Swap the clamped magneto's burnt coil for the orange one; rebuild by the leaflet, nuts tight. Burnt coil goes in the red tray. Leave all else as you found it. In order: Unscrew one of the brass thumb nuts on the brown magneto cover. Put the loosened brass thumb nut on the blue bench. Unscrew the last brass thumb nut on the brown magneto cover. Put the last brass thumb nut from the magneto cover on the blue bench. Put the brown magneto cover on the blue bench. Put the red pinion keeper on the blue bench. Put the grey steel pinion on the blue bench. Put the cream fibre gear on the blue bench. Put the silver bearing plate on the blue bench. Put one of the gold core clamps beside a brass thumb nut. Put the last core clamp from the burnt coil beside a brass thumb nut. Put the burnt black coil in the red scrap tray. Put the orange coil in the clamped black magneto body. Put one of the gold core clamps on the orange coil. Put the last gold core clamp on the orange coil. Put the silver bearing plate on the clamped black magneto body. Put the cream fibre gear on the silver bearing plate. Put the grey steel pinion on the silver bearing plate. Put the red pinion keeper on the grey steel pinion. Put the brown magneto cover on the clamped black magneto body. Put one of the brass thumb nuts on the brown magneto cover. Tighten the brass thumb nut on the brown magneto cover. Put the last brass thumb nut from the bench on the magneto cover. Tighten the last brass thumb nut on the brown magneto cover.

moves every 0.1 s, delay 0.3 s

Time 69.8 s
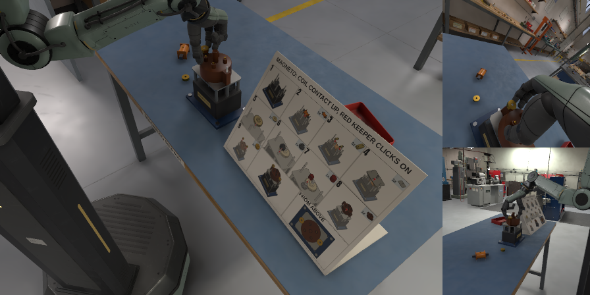C551 R490639450500600500543500590054t520519648i531595650m509590649r486548580e399600408

R493501512i500490499
R517501502i500499500m501491499
R528500490m500494499
R523500483i500503501m499495499
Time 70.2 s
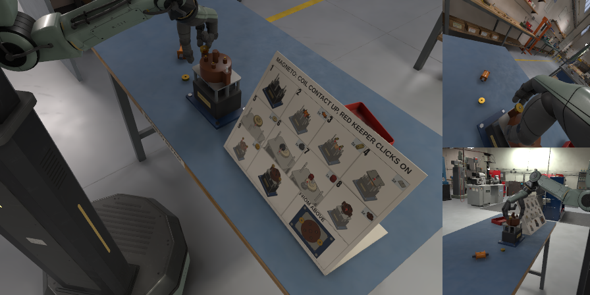C551 R482638453501600500543500590058t520519648i531593650m508600651r486548580e391601407

R500500488m499500500
R476499498m500502501
R468499510i500494499m500502500
R473500516i501487499
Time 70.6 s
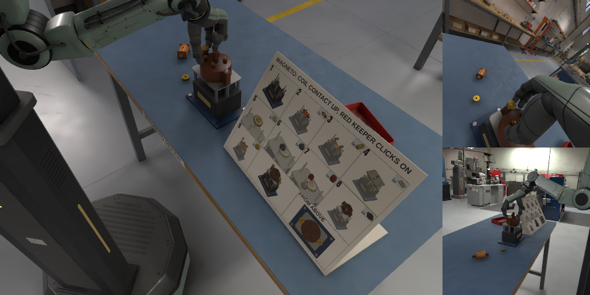C551 R490639450500600500543500590054t520519648i531595650m508590649r486548580e399600408

R493501511i500490499
R517501502i500499500m501491499
R527500490i500502500m501493499
R522500483
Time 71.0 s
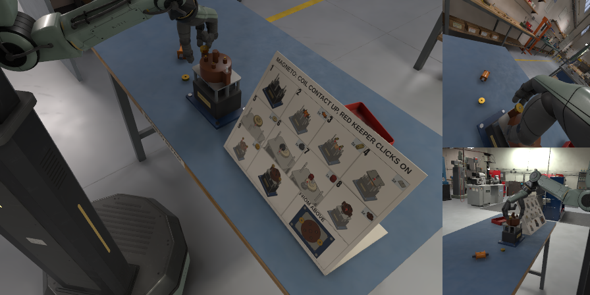C551 R482638453501600500543500590057t520519648i531592650m507600651r486548580e391601407

R500500488m500501500
R477499498i499497500
R468499509i500494500
R473500516i500487500
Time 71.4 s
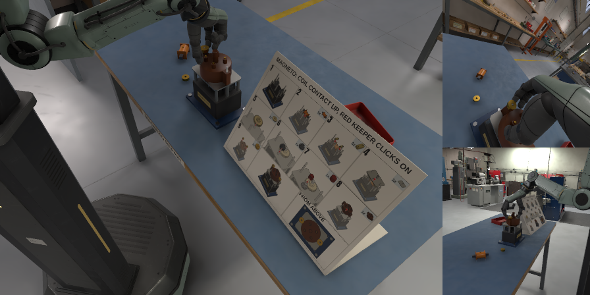C551 R489639451500600500543500590054t520519648i532595650m509591649r486548580e399600408

R494501512i499490499
R516501503i500499500m501491499
R518500500i500502500m500493499
hold
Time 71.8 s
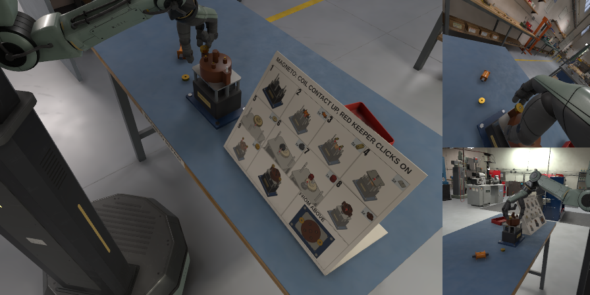C551 R482638453501600500543500590058t520519648i531593650m508600651r486548580e391601407

Rm500501500
Ri500501500
hold
hold
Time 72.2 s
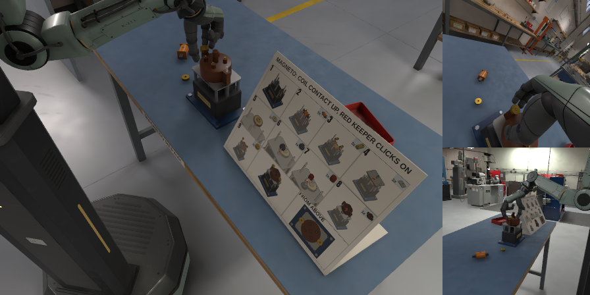C551 R487639454500600500543500590052t520519648i531592650m509590649r486548580e396601408

R511501490
R517500482
R499499487
R478500497i500497500
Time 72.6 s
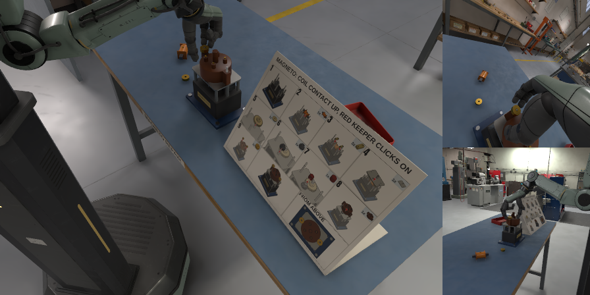C551 R486638454500600500543500590054t520520648i531593650m509592650r486548580e396601408

R470501509
R474501515i501487499
R493501511i500491499
R517500502i500499500m501491499
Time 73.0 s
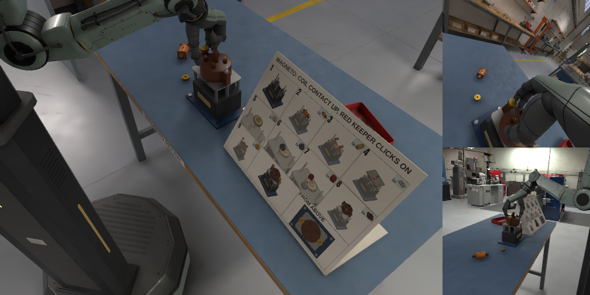C551 R487638450500600500543499590059t520520648i530603650m509592650r486548580e395601407

R528500490i500502501m500494499
R523500482m499495499
R500500488m499500500
R476499498m500502500
